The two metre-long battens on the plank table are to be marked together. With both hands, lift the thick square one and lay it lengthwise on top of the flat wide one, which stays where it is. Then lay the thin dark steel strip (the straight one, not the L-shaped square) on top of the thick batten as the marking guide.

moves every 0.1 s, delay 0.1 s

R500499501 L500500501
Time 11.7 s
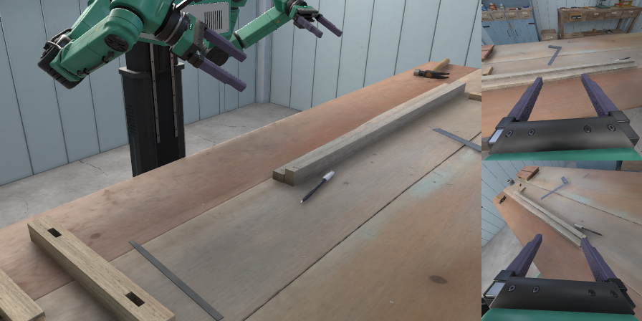C525 R501555462579557525498542409080e405555488 L569557590556538426422494437080e478576630

R504500503499498500500 L507500498500497501500
R510502506497496499496 L517502494500492502497
R517504508496493499500 L528504490501488502500
R523505510495490499497 L535504487501484503500
R526506511494489498500 L538504485501482503500
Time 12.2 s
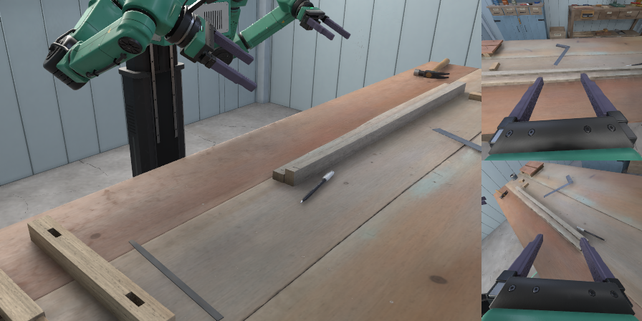C525 R505556464577557528504539408076e409556486 L576558587562540433429492430077e482577630

R527507512494489498500 L538504486501482503496e533508490
R527507513494488498500 L537503487501482503500
R527506513493488498495 L535503487501481503500
R527506512493489498500 L533504488501481503500
R526506512494489498497 L532503489501482503496
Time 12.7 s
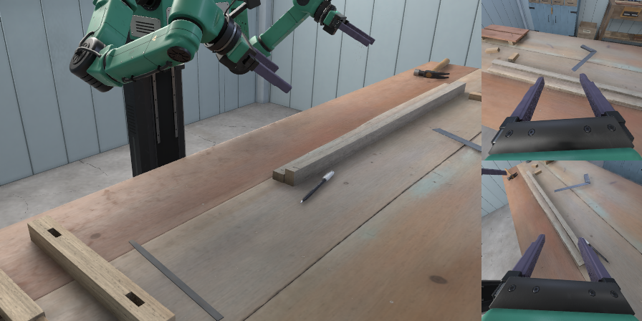C525 R522561471571559539528526408068e423556483 L599561578579546460460490409073e499581624

R523506511494490498500 L527502490500484503500e538493501
R519504509495492498500 L520501492500487502500e548474541
R516503509496493498500 L515502494501489502500e554456557
R517503509496493498500 L515504493500489503500e557444544
R521505509495491498500 L518504491500486503500e559439522
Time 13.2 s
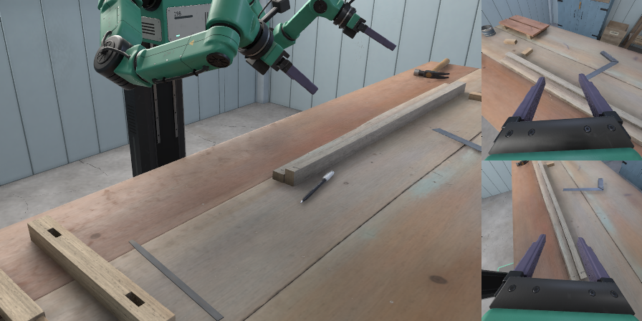C525 R534564476565561545545517412065e436555482 L611563572585550483486490402069e523572633

R525507510494490498495 L520505491501483504496e554445499
R526508510494489498500 L521505494501482504500e544457481
R525507510493489498492 L519504496501482504500e534467474
R524505512493489498500 L516503497501483504500e527473470
R523505511494490498500 L513502496501483503496e522478466
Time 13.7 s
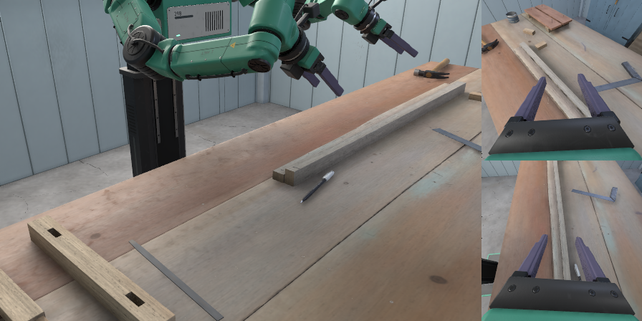C525 R547568480558564551561507421057e451549484 L622566568583555508515492402065e549546631

R519505509495492499500 L512503495500482503500e518482462
R513504506496494499500 L511503494500482503500e514484460
R506501503 L508503494501483504500e510485459
R501499501499499499503 L506502494501483504496e506486457
L505502494501483503500e502487456
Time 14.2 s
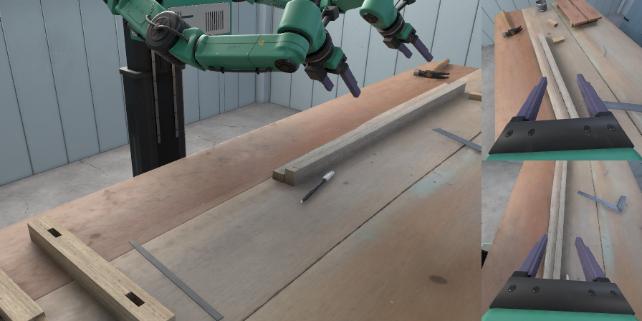C525 R556570484552567553572500430057e463543487 L629568565571560536548495412061e557536611

L505503494501484503500e498486455
L504503495500486502500e496486456
R498499501500501500496 L502502497500489502500e493488463
L499500499500494501500
R498499501500500500500 L498499500500499500503
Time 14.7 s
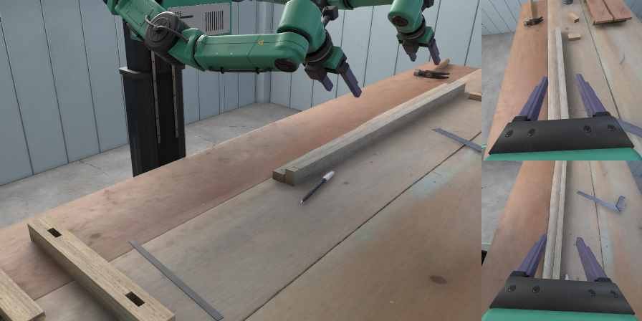C525 R557570484552567553571500430056e463543487 L632570562554563556572500431057e556528589

hold
hold
L498500500500500500496
hold
hold
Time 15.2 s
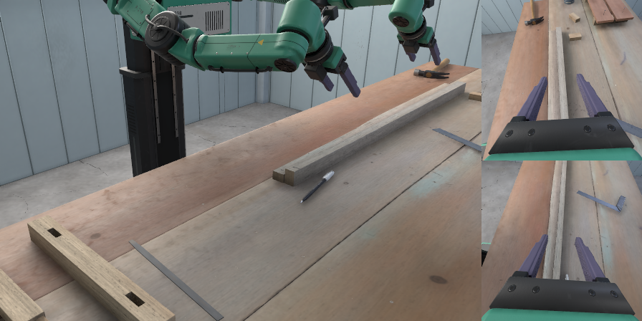C525 R556570484552567553571500430056e463543487 L632570562554563556572500431059e556528587

hold
hold
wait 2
R498498501 L498498502
R497498501 L497498502
hold
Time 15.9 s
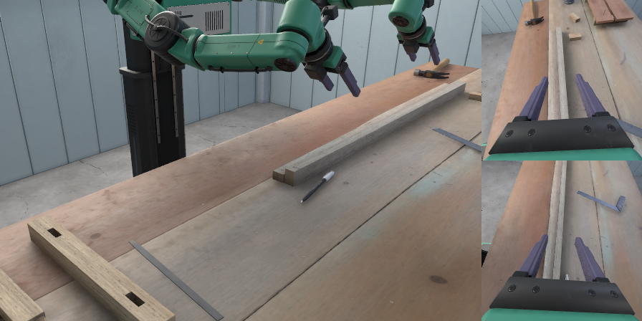C525 R556570484552567553571500430056e463543487 L632570562554563556572500431056e556528587

hold
hold
R499501501 L498500501
R499506501e503506501 L498506501e500507498
R498514501e503515501 L498514501e500515498
R499521500e503519501 L499521501e499520497
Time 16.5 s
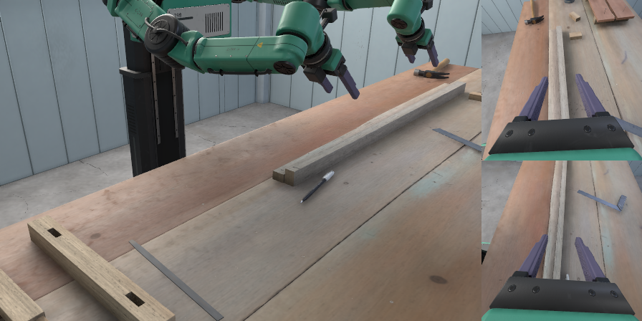C525 R556571484552567553571500430056e462544487 L632571562554563556572500431056e556529588

R499526500e502520502 L499525500e499522496
R499522501e502519501 L499522500e499520497
R498520501e502519501 L498520501e499520498
R498518500e502517500 L498518501e499519498
R498518501e502517500 L498517501e499519498
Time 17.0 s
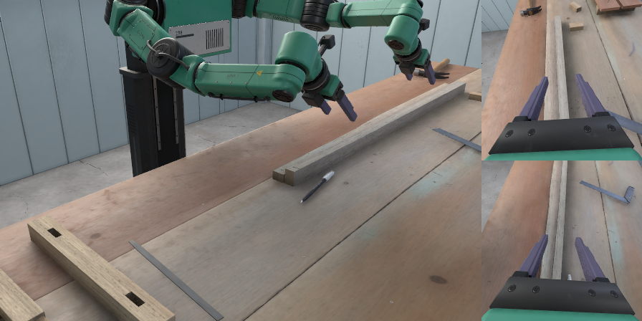C525 R556585484552567553571500430056e463556488 L632585562554563556572500431056e556541588

R499517500e502517500 L499516501e499518498
R499517501e502518500 L499517501e500519498
R498514501e503517500 L498513501e500519498
R498507501e502510500 L498507501
hold
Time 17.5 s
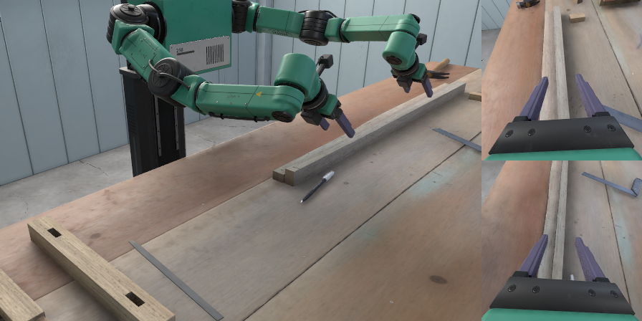C525 R556594484552567553571500430056e463566487 L632594562554563556572500431056e556551588

hold
hold
hold
R503509506 L503508505
R507517511 L507517511e499501501
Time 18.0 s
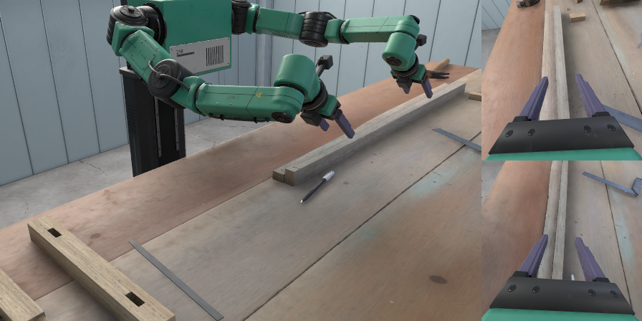C525 R556594485552567553571500430056e463567487 L632595563554563556572500431056e556552588

R509521513 L508520514e500500501
R509519513 L508518513e499501500
R506514509500500500500 L506514509e498502498
R503509506 L502509505e498501498
R500504503 L500503503e499500497
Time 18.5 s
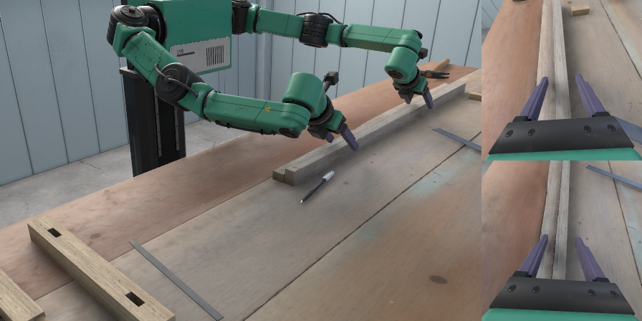C525 R561604490552567553572500430056e465570491 L637604568554563556572500431056e556553588

hold
hold
R499499500500500500460 L498499501500500500460
R499499501500500500460 L498499501500500500460
R498499501500500500460 L498499500500500500460
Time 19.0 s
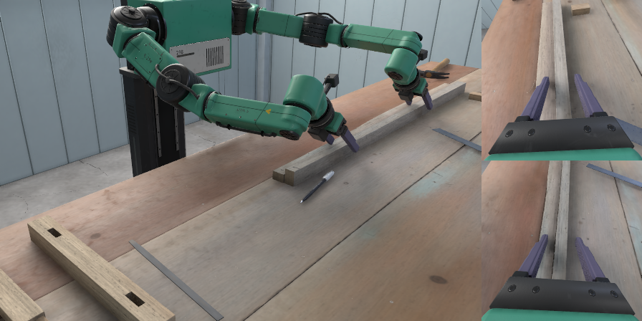C525 R561605491552567553572500430055e466571491 L637605569554563556572500431036e556553588

R498499500500500500460 L498499500500500500474
R498499500500500500490
R498499500500500500490
R498499500500500500490 L498498501
R498496500 L498495501
R498491500 L498491501
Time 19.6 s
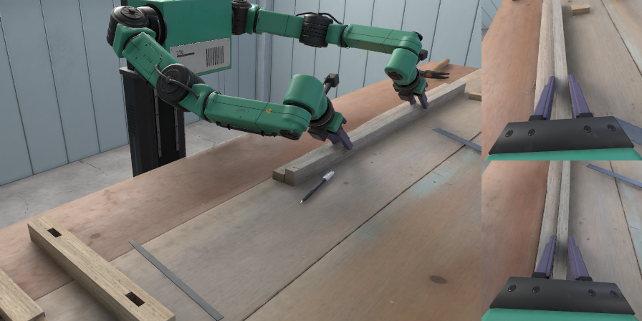C525 R561605491552567553572500430023e466571491 L637605569554563556572501431027e556553588

R498483501 L498483501e501489501
R498478501500500499500 L498476501e501486500
R498476500 L498474500500500499500e501487500
R497479500 L498477500e501488498
R497487500 L498486500e501492497
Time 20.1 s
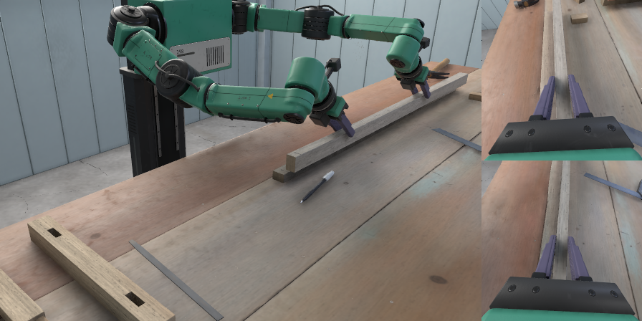C525 R562596491552567553572500430023e466568490 L637596569554563556572500431027e557548590

L498493501
L498497501
R498499501
R497498502 L497497502
R492498506 L491497507
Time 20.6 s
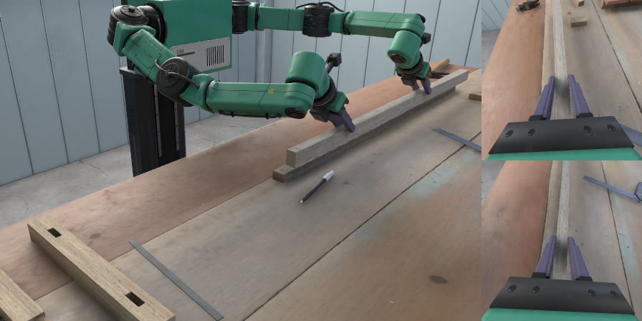C525 R562594491552567553571500430023e466567490 L637594569554563556572500431027e557546590

R487499511 L485498512e505497520
R485504513501499500500 L483503515500499500500e505499522
R486508512 L484508514e503502518
R491510507 L490510508
R496510503 L495510503
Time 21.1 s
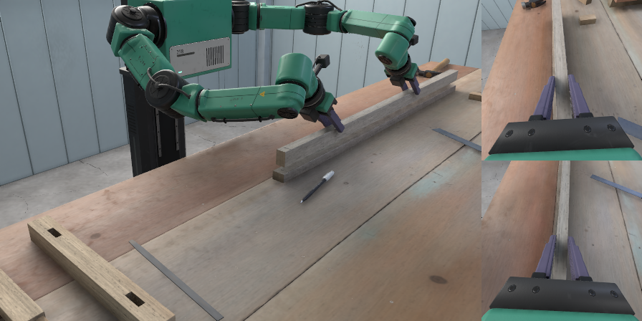C525 R556597496551567553572500431023e460573489 L631597575554563557573500431027e559546601

R498507500 L498507500
R498504500 L498503500
R497501501 L498500500
hold
R498499500
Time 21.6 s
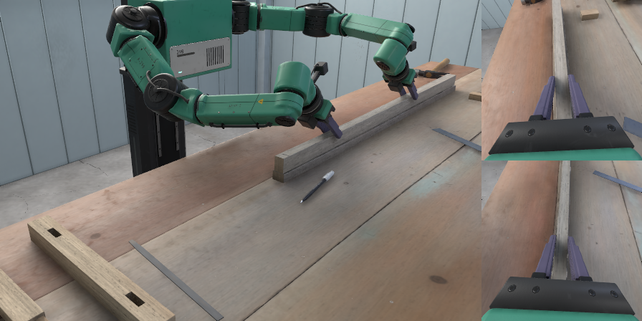C525 R556600496551567553572500431023e459575489 L631600575553563557573500431027e559547601

R499499500501499499500
hold
hold
R498499500500500500532 L499499501500500500530
hold
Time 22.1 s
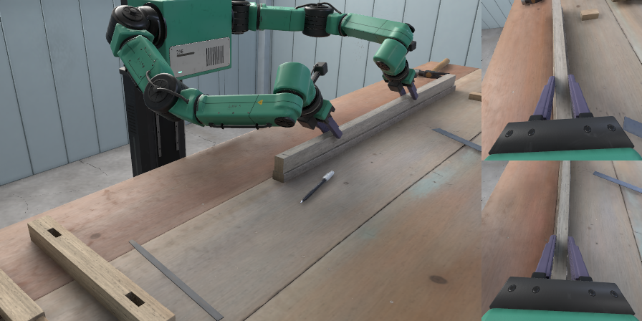C525 R556600496551567554572500431023e459576489 L630600575553563557573500431027e559548601

hold
R499499501 L498499500
R499498500 L498498500
R498492499 L498495499
R496484497 L497490499
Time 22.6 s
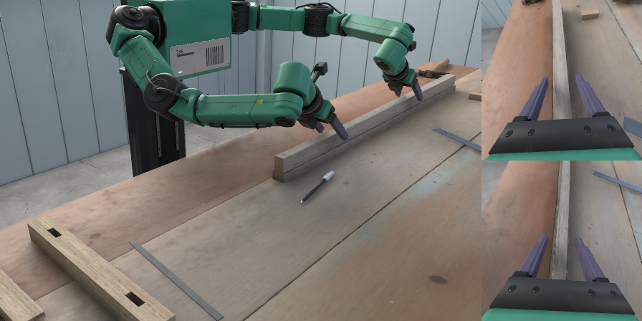C525 R556600496551567554572501431055e459575489 L630600575553563557573500431057e559548601

R493472494500501500500 L495482497
R489464489500504500500 L494476496
R482465479500510499500 L493470494
R474473468500515499503 L492465493e498482496
R469486461500517500500e468507489 L491463493e499480496
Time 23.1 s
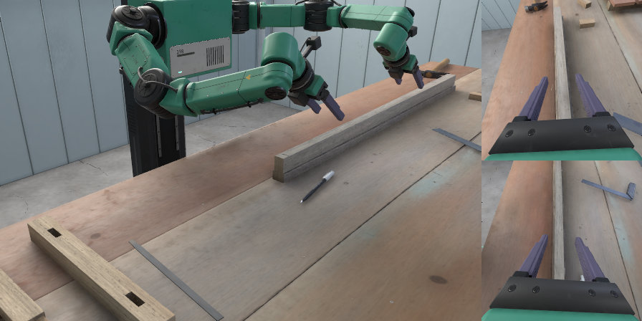C525 R551586491556567550566500425055e455572485 L629590573553563556573500431057e559544601

R467497457500518500495 L492464493e497482494
R467502456500518500500 L494470495e498486492
R468502456500518499490 L496478497e498489493
R467503457500518499500 L497488499e498493496
R467503457500518500500
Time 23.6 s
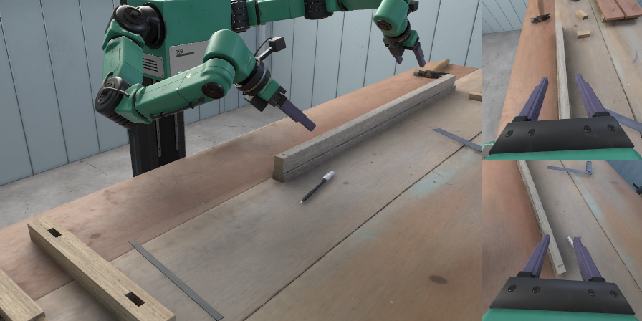C525 R534583467570566527537499407048e435576480 L625573570553563557573500431057e558535600

R467503457500518500500
R467502456500518500496
R466502456500518500500
R465503456500518500500
R465503457500519500500e479497504
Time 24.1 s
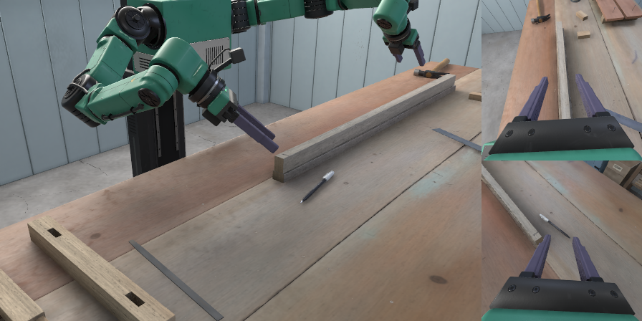C525 R513585441576566500500499400044e417575481 L625573570553563557573500431057e558534599

R466502457500519500496e483498504
R465503456500518500500
R465503456499518500500
R465502457499519500500
R464502457500519499496
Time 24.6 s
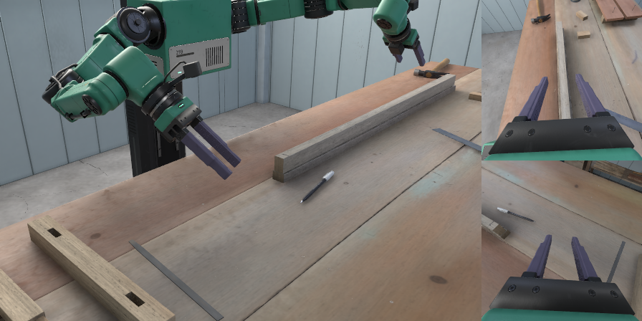C525 R496587419572565477470500405040e407572483 L625573570553563557573500431057e558534599

R464504457500519499500
R465508458499519500500
R466514459499519500500e502501500
R468521462500518500500
R474524471500516500500
